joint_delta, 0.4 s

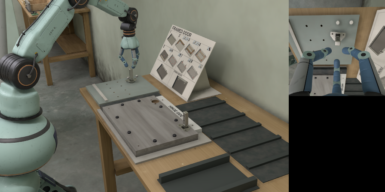R joints -26 37 76 -5 60 60, 516 261 109, -1 -1 -100, 86 -51 0, 34, tips 0 -25 147, 22 12 147, -22 12 146. Torso joints 255. Base. Camera -71 -1340 699, 34 84 -41, 92 -40 -5

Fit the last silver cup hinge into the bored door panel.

R480524460499516558499i500500500m500500500 B500500500
